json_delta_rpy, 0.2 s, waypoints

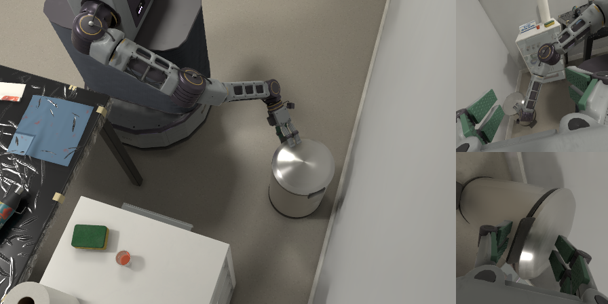R 728 -172 364, 59 -53 -61, 46 -40 79, 78. L 406 77 895, 17 -90 -41, -99 -15 -8, 112. Camera 810 -1000 2119, -16 37 -92, 95 32 -4

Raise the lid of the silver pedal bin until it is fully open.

{"right": {"position": {"x": 0.7, "y": 0.4, "z": 9.2}, "rotation": {"roll": -0.2, "pitch": -0.2, "yaw": 0.0}}, "left": {"position": {"x": 0.1, "y": -0.1, "z": -0.2}}}
